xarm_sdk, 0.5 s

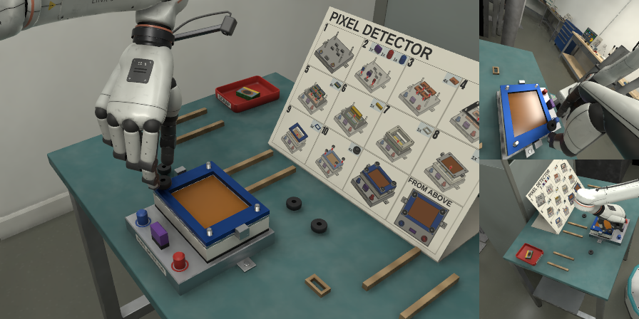R 489 14 113, 0 1 -100, -90 -44 0, 24, tips 21 34 176, 22 98 178, 9 62 105, -14 57 93, -30 56 84. Base. Camera 68 -517 611, 61 52 -59, 64 -77 -2
arm.set_servo_cartesian([489.2, 14.1, 112.8, -179.9, 0.3, -63.7])
arm.set_gripper_position(152)
arm.move_thumb(21.1, 34.4, 176.4)
arm.move_index(21.6, 98.2, 178.1)
arm.move_middle(9.3, 61.9, 105.3)
arm.move_ring(-14.0, 57.5, 93.3)
arm.move_little(-29.9, 55.7, 84.5)
base.move(0.0, 0.0, 0.0)

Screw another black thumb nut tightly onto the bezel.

arm.set_servo_cartesian([492.8, 9.0, 132.0, -179.9, 0.2, -47.3])
arm.move_thumb(21.2, 34.3, 176.3)
arm.move_index(21.5, 97.7, 178.1)
arm.move_middle(9.2, 62.1, 105.5)
arm.move_ring(-14.1, 57.5, 93.2)
arm.move_little(-30.2, 55.9, 84.5)
base.move(0.1, 0.1, 0.0)
